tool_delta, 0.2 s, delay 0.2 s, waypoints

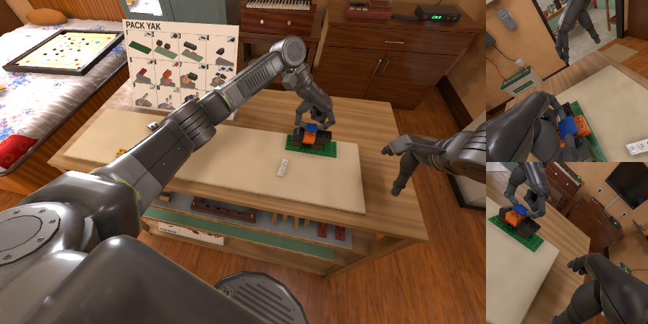R 342 421 275, 0 100 0, 24 0 97, 96, tips 15 -12 123, 21 106 124, 4 106 125, -13 107 122, -28 104 102. L 188 445 442, -5 98 -18, -97 0 24, 16, tips 17 -25 107, 17 -67 108, 6 -45 63, -10 -43 56, -22 -42 51. Base. Head 28 50. Camera 532, -3 81 59, 100 4 0

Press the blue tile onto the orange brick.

R500500500500500501500t500500500 L500500507500500500485t500493497i501508497m500500500r500500500l501502502 B500500500 E499496
